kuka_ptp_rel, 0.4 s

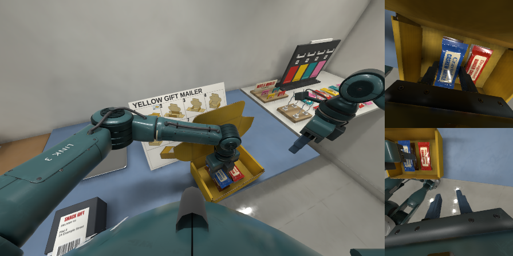R joints 89 78 -87 116 97 -88 -2, 380 -331 213, 0 14 -99, 64 -76 -11, 36. L joints 76 -4 -101 82 77 -78 116, 374 -105 54, 0 0 -100, 46 -89 0, 49. Torso joints 412. Base. Head 0 45. Camera 111 0 562, 71 0 -71, 0 -100 0

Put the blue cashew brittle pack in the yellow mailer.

R: PTP_REL {A1 0.04, A2 -0.05, A3 0.02, A4 -0.01, A5 0.02, A6 -0.06, A7 0.05}
L: PTP_REL {A1 -0.96, A2 -0.19, A3 -0.54, A4 -0.94, A5 -0.72, A6 0.75, A7 -0.42}
L: GRIP(43.4)
